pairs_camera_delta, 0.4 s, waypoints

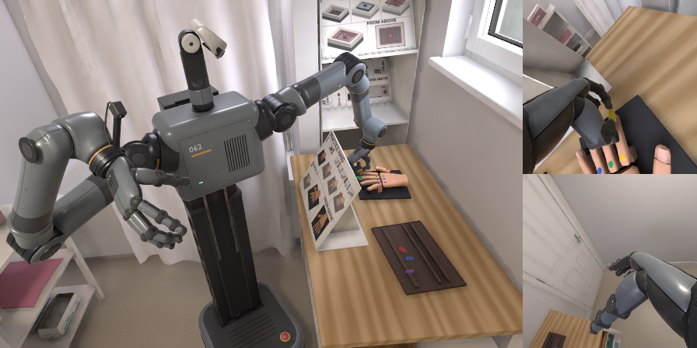R -145 57 622, 85 33 41, 5 72 -69, 96, tips 17 -13 122, 29 106 123, 6 107 125, -18 107 121. L 437 -10 1540, 36 81 46, 93 -25 -29, 10, tips 17 -27 107, 25 -64 109, 6 -44 66, -13 -42 59. Base. Camera 953, -11 -82 -56

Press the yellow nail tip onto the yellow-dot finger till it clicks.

R: position x=+0 y=+0 z=+0 | L: position x=+1 y=+4 z=+2 rotation rx=+0.1 ry=+0.0 rz=-0.1 grip=-3 thumb thumb_x=+1 thumb_y=-1 thumb_z=-1 index index_x=+0 index_y=+4 index_z=-2 middle middle_x=+0 middle_y=+0 middle_z=+1 ring ring_x=+0 ring_y=+0 ring_z=+0
